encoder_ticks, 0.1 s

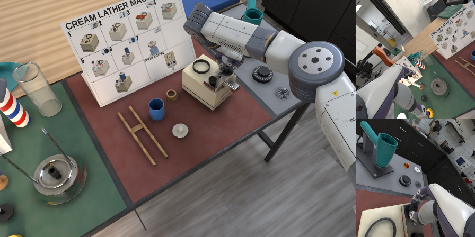R joints 94 24 -116 40 82 -101 128, 668 -393 137, 0 -1 -100, -42 -91 0, 16, tips 15 31 125, 23 62 126, 7 61 125, -10 42 56, -22 42 51. L joints 96 47 -57 101 71 -103 46, 563 234 409, 0 0 -100, -100 0 0, 96, tips 15 12 123, 21 -106 124, 4 -106 125, -13 -107 122, -28 -104 102. Torso joints 679. Camera 227 82 794, 45 -29 -84, -54 -84 0
3120,2316,729,2501,2984,896,3507,16,15,31,125,23,62,126,7,61,125,-10,42,56,-22,42,51,3141,2578,1401,3195,2856,879,2572,96,15,12,123,21,-106,124,4,-106,125,-13,-107,122,-28,-104,102,679

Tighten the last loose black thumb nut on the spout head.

3116,2309,732,2482,2985,897,3497,2,16,35,124,23,59,125,7,59,124,-11,42,56,-21,42,51,3141,2577,1400,3193,2855,880,2571,96,15,12,123,21,-106,124,4,-106,125,-13,-107,122,-28,-104,102,679
